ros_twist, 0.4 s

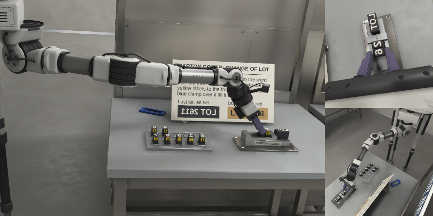R 1031 -198 65, 58 -10 -81, -16 -99 1, 30. Base. Camera 357 -1301 571, 26 90 -34, 97 -25 7

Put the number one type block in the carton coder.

twist: {linear: {x: -0.152, y: 0.008, z: 0.053}, angular: {x: 0.00, y: 0.00, z: 0.00}}
gripper: {position: 0.034}
cmd_vel: {linear: {x: 0.000, y: 0.000}, angular: {z: 0.000}}
